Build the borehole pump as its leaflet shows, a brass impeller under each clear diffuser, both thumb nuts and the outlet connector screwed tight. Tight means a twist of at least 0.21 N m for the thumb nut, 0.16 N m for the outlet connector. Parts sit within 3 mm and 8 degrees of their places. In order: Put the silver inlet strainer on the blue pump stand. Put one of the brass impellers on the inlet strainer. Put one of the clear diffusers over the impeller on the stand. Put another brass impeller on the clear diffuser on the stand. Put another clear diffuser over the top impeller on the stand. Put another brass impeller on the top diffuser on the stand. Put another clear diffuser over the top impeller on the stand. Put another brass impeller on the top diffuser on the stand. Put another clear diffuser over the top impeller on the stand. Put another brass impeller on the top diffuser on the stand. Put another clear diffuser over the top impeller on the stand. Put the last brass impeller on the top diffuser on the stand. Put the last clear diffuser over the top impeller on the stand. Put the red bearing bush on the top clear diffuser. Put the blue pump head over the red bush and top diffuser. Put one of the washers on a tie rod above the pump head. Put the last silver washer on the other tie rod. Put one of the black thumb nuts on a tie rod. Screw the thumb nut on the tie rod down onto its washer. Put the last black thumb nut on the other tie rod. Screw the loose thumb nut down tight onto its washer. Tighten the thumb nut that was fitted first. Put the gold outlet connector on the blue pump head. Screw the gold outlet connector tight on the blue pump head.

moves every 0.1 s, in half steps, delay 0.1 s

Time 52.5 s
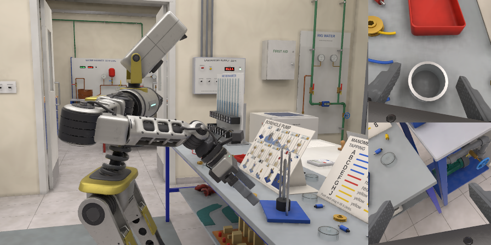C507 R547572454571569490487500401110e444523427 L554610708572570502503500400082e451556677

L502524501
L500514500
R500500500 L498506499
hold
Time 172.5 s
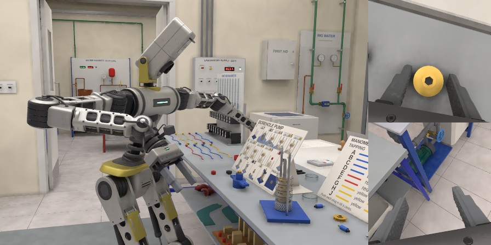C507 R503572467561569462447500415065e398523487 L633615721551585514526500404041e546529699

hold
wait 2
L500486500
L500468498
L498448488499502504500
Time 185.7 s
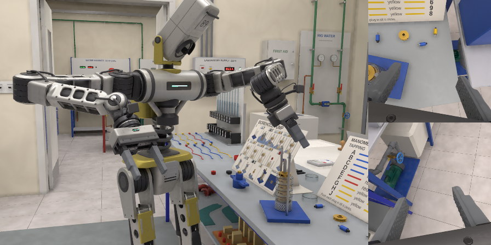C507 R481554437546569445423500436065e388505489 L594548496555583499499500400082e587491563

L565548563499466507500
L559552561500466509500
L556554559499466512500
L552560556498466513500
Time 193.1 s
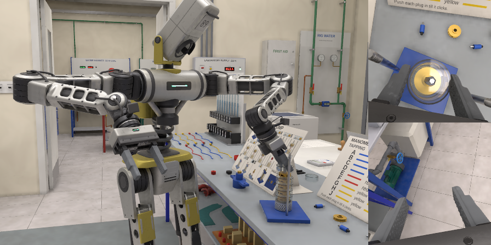C507 R481554437546569445423500436065e388505489 L591578528553585506511500401056e599505581

L500518500
L500508500
hold
hold
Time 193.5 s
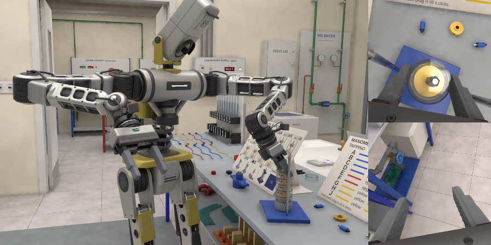C507 R481554437546569445423500436065e388505489 L591580528553585506510500401056e599507581

L500500500500500500514
L500500500500500500509
hold
hold
L493498499
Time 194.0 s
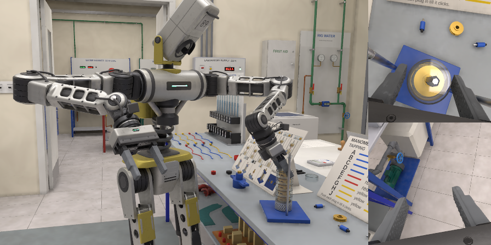C507 R481554437546569445423500436065e388505489 L591580528553585506510500401065e599507581

L478496498e496492488
L457494495
L435488493
L434480487502502504500
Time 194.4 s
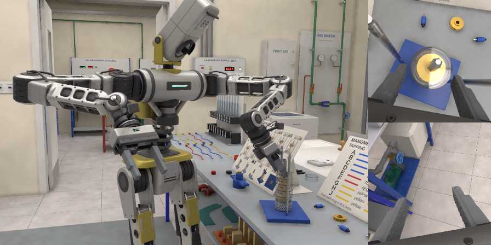C507 R481554437546569445423500436065e388505489 L582579527553585506510500401065e596506576

L453470479499506507500
L482456469499510512500
L510438459500516518500
L536432452500522521500
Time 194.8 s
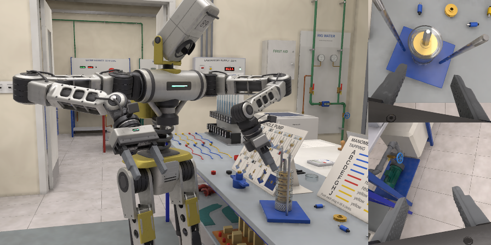C507 R481554437546569445423500436065e388505489 L577569521546589502503501400065e595502574

L556438457500528521500
L576458469500532518500
L593484483502534512500
L602508492501532506500
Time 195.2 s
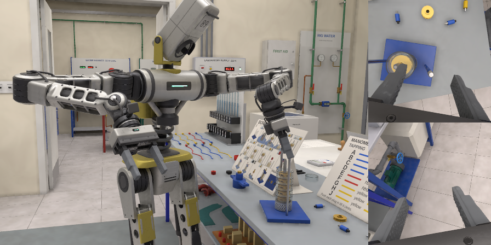C507 R481554437546569445423500436065e388505489 L593560514533594494480501402065e600498584

L605526493499530498500e512510536
L596540490496526493500
L580554485494520489500
L567572490495520487500
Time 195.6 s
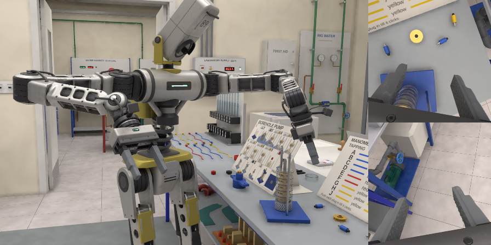C507 R481554437546569445423500436065e388505489 L614568511534593486462500408065e601502590

L557586502494524485500
L550596514493526488500
L544600520492528489500
L539598523492530489500e501542529
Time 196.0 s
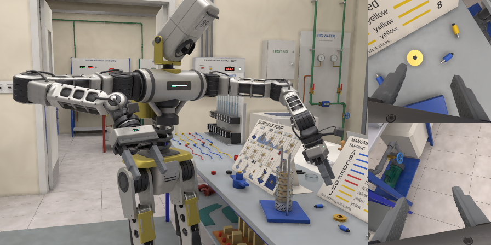C507 R481554437546569445423500436065e388505489 L626588513539589475445500416065e602512594

L534594523493528490500e499536523
L525576518495522494500
L515552512495516496500
L508528507496510497500
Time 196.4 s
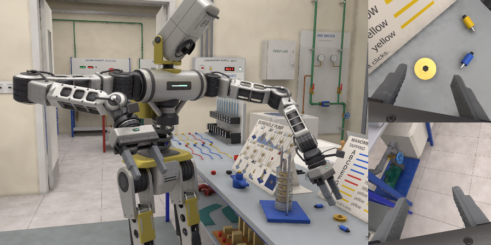C507 R482554437546569445423500436065e388505489 L632604517538585464432500427065e602519597

hold
L501502502
hold
hold
L503508494
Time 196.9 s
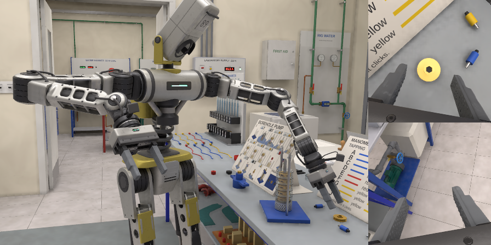C507 R481554437546569445423500436065e388505489 L632605518538585463430500428065e602519598

L508516489
L512526485
L514534484
L512534489
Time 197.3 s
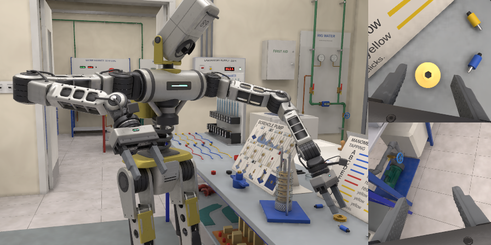C507 R481554437546569445423500436065e388505489 L635611515538585463430500428065e600523593

L506528495
L501518497
L500512500
hold
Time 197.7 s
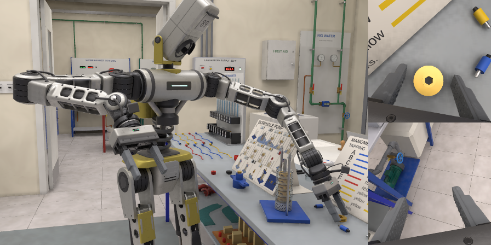C507 R481554437546569445423500436065e388505489 L635615514538585463430500428065e598526590

L500502500500498500500
hold
L500500500500500500467
hold
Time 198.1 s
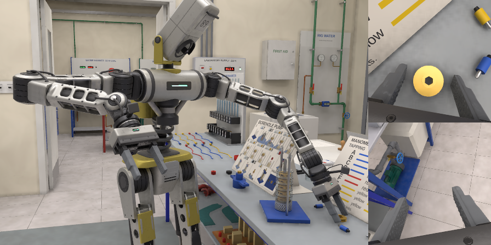C507 R481554437546569445423500436065e388505489 L636615514538585463431500428054e598526590

hold
hold
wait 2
L500486500
L500468500
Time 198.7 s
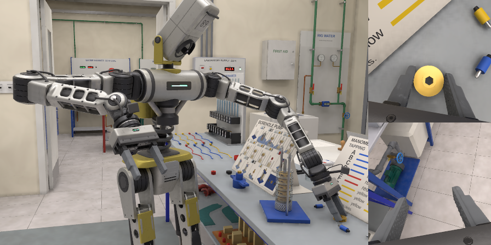C507 R482554437546569445423500436065e388505489 L635614514538585463431500428041e599526591

L494446501500498500500e514464518
L487428505500496500500e517454525
L472414508500492500500e517450532
L459406512500488500500
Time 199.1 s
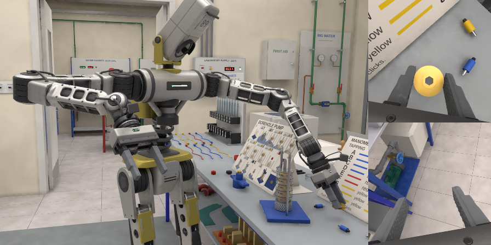C507 R482554437546569445423500436065e388505489 L632600515539585465433500426041e602517596

L453400513500486500500
L453402513500484500500
L448404514500484500500
L443408516501484502500e504458512
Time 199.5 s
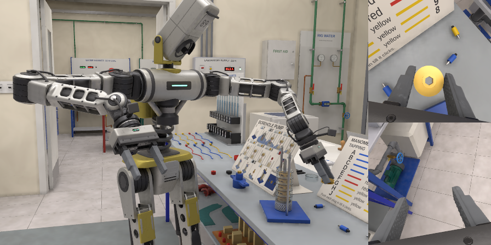C507 R481554437546569445423500436065e388505489 L622578518543584469442500419041e604508603

L433416519503480501500e500458500
L422426523502476499500
L411440524500474500500
L406452527501472502500
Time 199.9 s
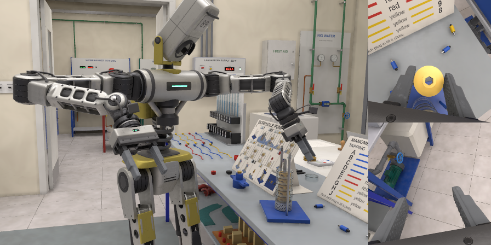C507 R481554437546569445423500436065e388505489 L605562523548584476456500410041e604501602

L406464527501472502500
L411472524500474500500e493484452
L435480518502480499500e490482455
L459488512503488501500e494492471
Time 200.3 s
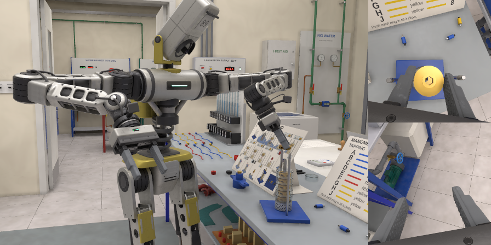C507 R481554437546569445423500437065e388505489 L587555528552584485473500404041e602497593

L480496506e494500485
hold
hold
L499498498
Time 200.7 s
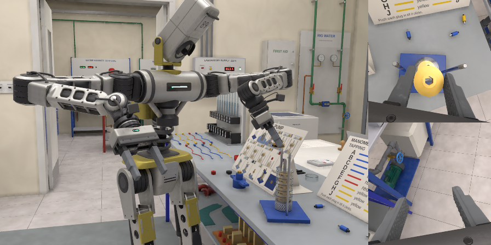C507 R481554437546569445423500436065e388506489 L585555529551585487475500403041e602497592

hold
hold
L512504498
L524510494
L530526493
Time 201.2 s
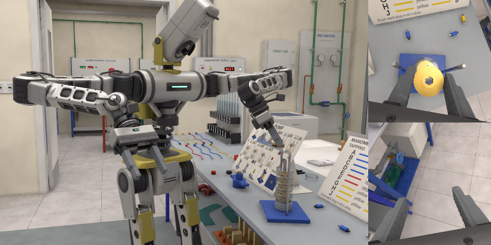C507 R481554437546569445423500436065e388506489 L587555529551585487475500403041e602498593

L526538493
L514544497
L504542500
L500538500
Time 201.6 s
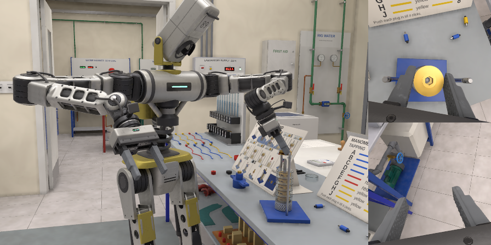C507 R481554437546569445423500436065e388506489 L591564528551585487475500403041e602502593

L500532500
L500534500
L498538501e498510492
Re500496500 L500530500e498508492
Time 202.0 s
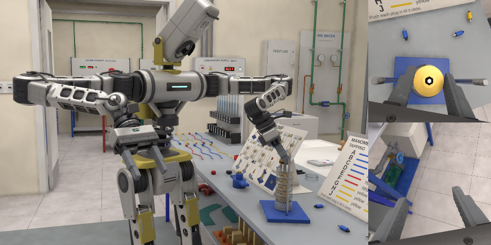C507 R481554437546569445423500436065e388506489 L591572528551585487475500403041e602506592

L500516500
L498508501
hold
hold
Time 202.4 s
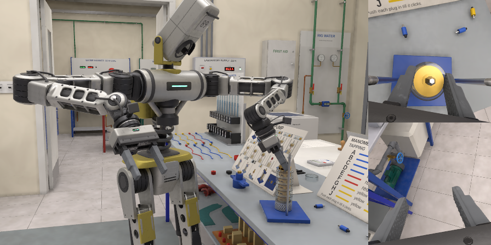C507 R481554437546569445423500436065e388505489 L591575528551585487475500403041e602507591

L500500500500498500514
L500500500500498500509
hold
hold
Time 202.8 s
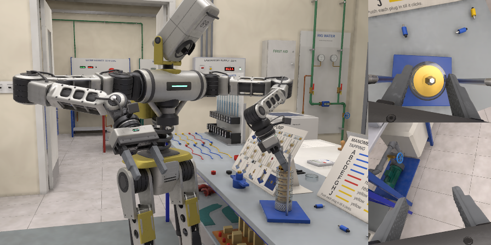C507 R481554437546569445423500436065e388505489 L591575528551585488476500403050e602507591

L498500501
L488498502
L473494505
L450490513
L435488518500502500532
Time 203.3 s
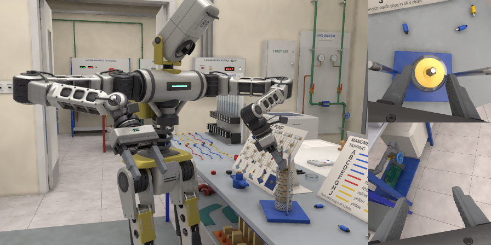C507 R482554437546569445423500436065e388505489 L585574529551585487476500403050e601507589

L444480523502504504500
L464470526504508507500
L495454534504514512500
L522442543504518516500
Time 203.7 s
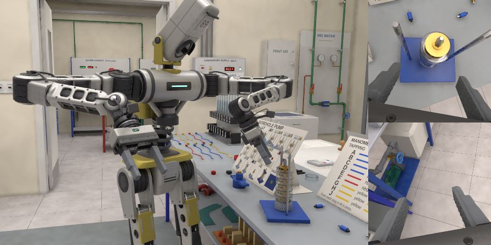C507 R481555437546569445423500436065e388505489 L577567535546587486470500405082e602504592

L543436547508520519500e514458617
L556436550508518519500
L568444548507510517500
L581456546507504514500
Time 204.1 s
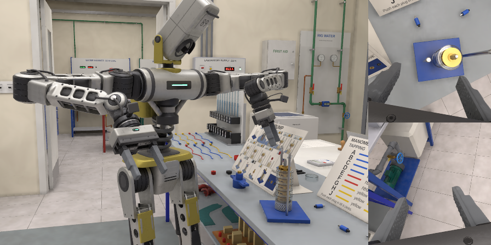C507 R481554437546569445423500436065e388505489 L589554546532594485459500409082e603498618

L589466544506498511500
L592472542505494509500
L594478541505490509500
L596482540504490507500
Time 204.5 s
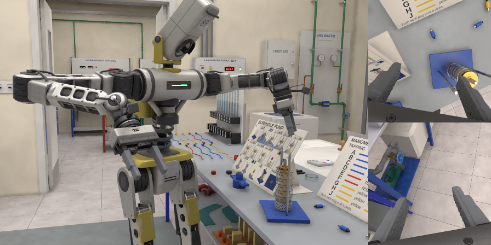C507 R481554437546569445423500436065e388505489 L608547555525596490462500408082e600499632

L595488543504490507500
L593496548505492509500
L588510556506496511500
L580522562505498513500
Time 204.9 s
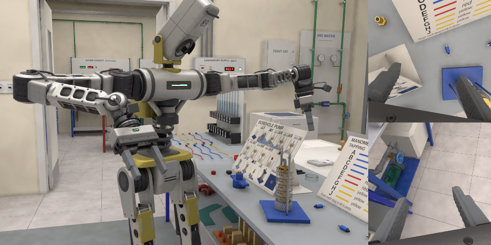C507 R481554437546569445423500436065e388505489 L629546565518598494467500406082e598500638

L568536566506502515500
L557548570506508515500
L543560573508512516500
L532568574508514516500
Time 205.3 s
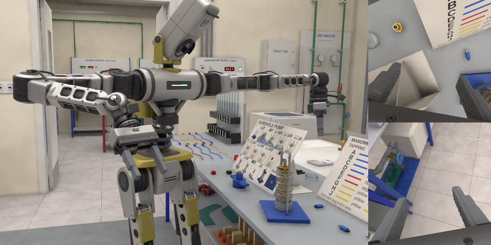C507 R481554437546569445423500436065e388505489 L641556581505600498462500407082e597503641

L525572573507514512500
L523574574505512509500
L522576572504512507500
L518578569503510505500
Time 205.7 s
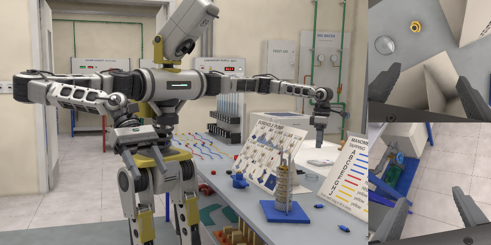C507 R481554437546569445423500436065e388505489 L647573597496600502453500412082e596505643

L518578569501508502500
L516578569499508498500
L516580569498508496500
L515578567497508495500
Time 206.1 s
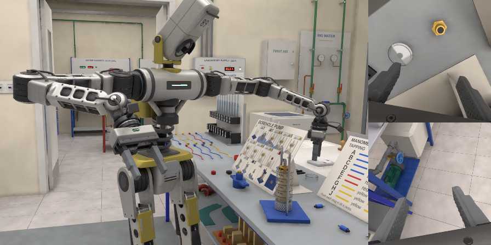C507 R481554437546569445423500436065e388505489 L650590612496600502448500415082e595508645

L512574561497508495500
L511566555497506495500
L510548540498504496500
L506530524
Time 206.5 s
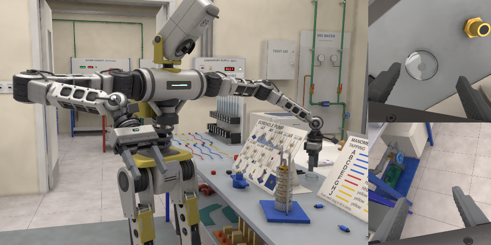C507 R482554437546569445423500436065e388505489 L653604624499600500444500417082e595511644

L501514511
hold
hold
hold
L500512500
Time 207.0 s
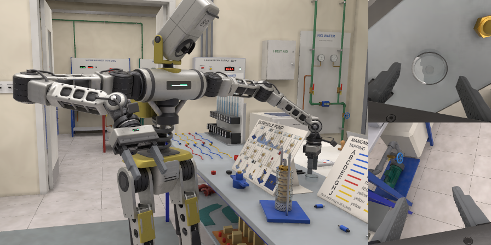C507 R481554437546569445423500436065e388505489 L653606625500600500444500417082e595512643

L500526500
L500538500
L499540498499502498500
L499530498
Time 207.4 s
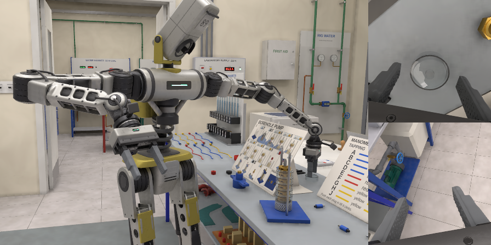C507 R481554437546569445423500436065e388505489 L653612625500600500444500417082e596516640

L500518500
hold
hold
hold
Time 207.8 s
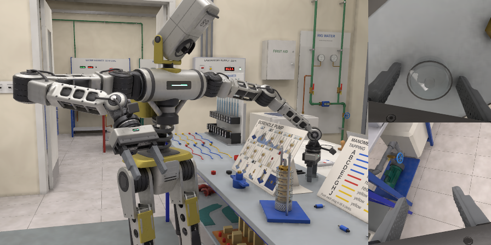C507 R482554437546569445423500436065e388505489 L653616625500600500443500418082e597517638

L500500500500500500467
hold
hold
hold
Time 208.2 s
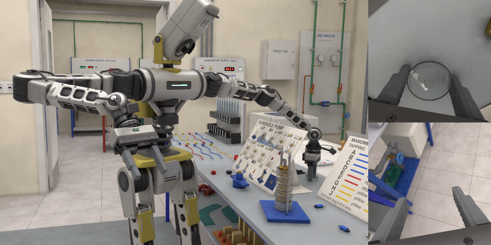C507 R481554437546569445423500436065e388505489 L653616625500600500443500418057e597517638

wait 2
L500486500500500500490
L501470497
L501450488500498500500
L500434475
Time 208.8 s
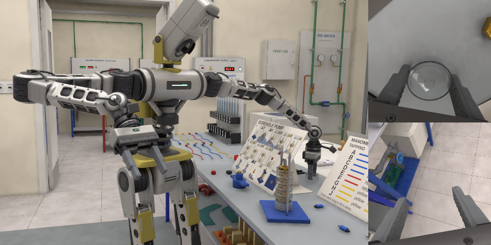C507 R481554437546569445423500436065e388505489 L653611625500600500443500418057e596514642

L501426450500498500500
L501426429500498500500
L503426419500498500500
L503426419500496500500
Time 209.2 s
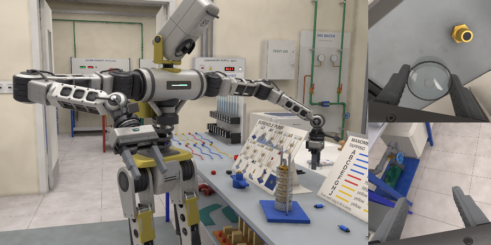C507 R481554437546569445423500437065e388505489 L653595612501600500445500417057e595509643

L500428419
L497430416500498500500
L489430415
L480434415501498502500
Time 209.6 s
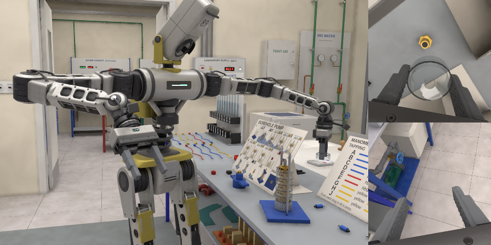C507 R481554437546569445423500437065e388505489 L653579594501600500446500416057e598507638

L470440416502498504500
Re500500500 L456448417e514482466
L442458420502500504500
L431466424503500505500
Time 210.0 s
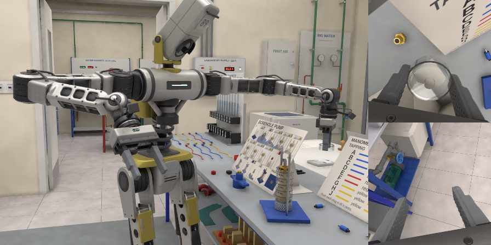C507 R482554437546569445423500437065e388505489 L645567576500600501447501415057e601504631

L420476429504502507500
L416482434505502509500
L412480436503502510500
L413476433502504508500
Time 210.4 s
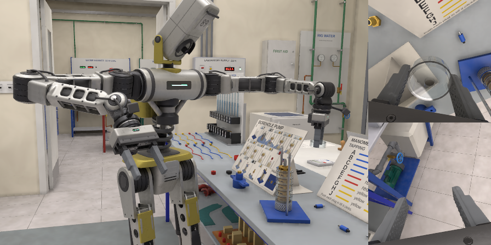C507 R481554437546569445423500437065e388505489 L627562561495600504446501416057e602503624

L417470433504504507500
L420466434504502507500e506480443
L424460433503502505500e504478439
L424458433502502504500
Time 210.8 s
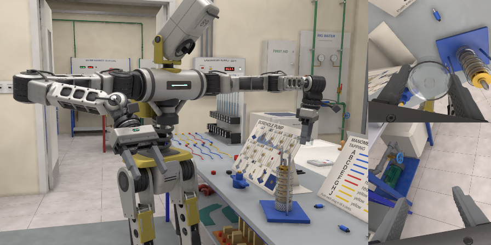C507 R482555437546570445423500437065e388505489 L609555546490599507445500417057e604500612

L417470437500506500500
L414488444495508496500
L416512456492510489500
L423528470489512488500
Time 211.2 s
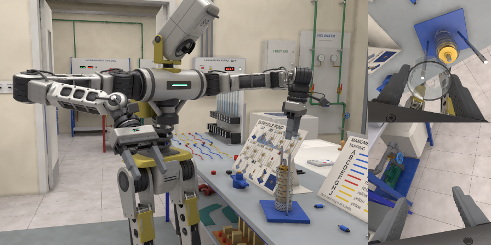C507 R481555437546569445423500437065e388505489 L591550533493600506441500419057e603498601

L443528482490510489500
L465518489495506494500
L484510495496502497500
hold
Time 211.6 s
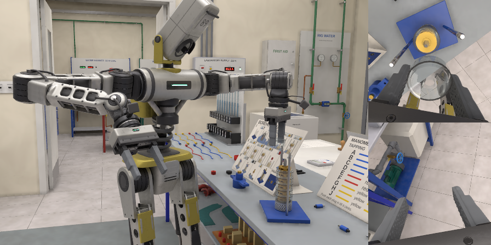C507 R481554437546569445423500436065e388505489 L580555529500600501436500423057e603500598

hold
hold
L514502497
L529506494
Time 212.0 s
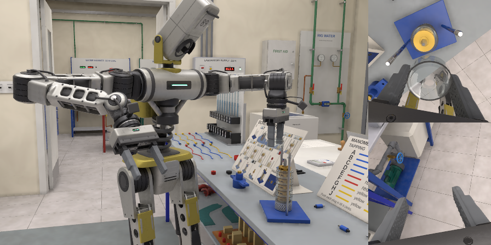C507 R481554437546569445423500436065e388505489 L581555529500600500436500423057e603500598

L540516495
L544528493
L529548494
L510564497
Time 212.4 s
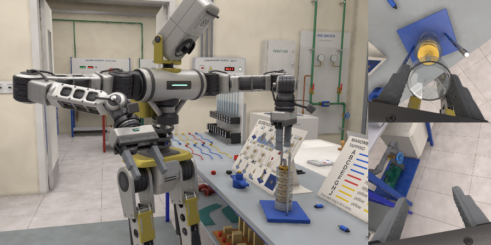C507 R481554437546569445423500436065e388505489 L589560528500600500436500423057e603503599

L500562500e499518494
L500548500
L500534500
L501528502
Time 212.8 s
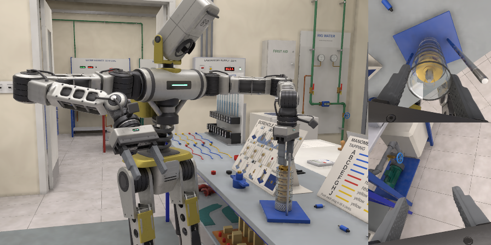C507 R481554437546569445423500436065e388505489 L589572528500600500436500423057e603507598

L500520500
L500516500
hold
hold
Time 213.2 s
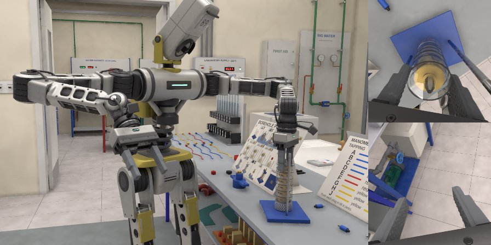C507 R481554437546569445423500436065e388505489 L589576528500600500436500423057e603508598

hold
L500500500500500500515
L500500500500500500509
hold
